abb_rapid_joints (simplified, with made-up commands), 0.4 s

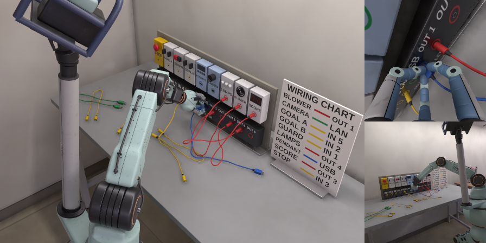R joints -46 48 74 97 -35 105, 593 458 84, 77 7 -64, -64 -5 -77, 6, tips 0 -7 141, 13 4 144, -12 5 144. Torso joints 230. Base. Camera -272 -687 1044, 45 67 -59, 83 -56 -1
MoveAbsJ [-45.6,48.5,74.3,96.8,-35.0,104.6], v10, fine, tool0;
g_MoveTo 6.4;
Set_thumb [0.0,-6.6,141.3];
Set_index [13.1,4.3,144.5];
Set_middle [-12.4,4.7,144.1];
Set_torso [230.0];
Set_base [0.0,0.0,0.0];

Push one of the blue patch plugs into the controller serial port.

MoveAbsJ [-45.4,49.1,73.2,97.1,-35.0,103.9], v20, fine, tool0;
g_MoveTo 0.0;
Set_thumb [0.0,-7.5,141.3];
Set_index [1.1,0.3,138.5];
Set_middle [-2.4,0.7,139.1];
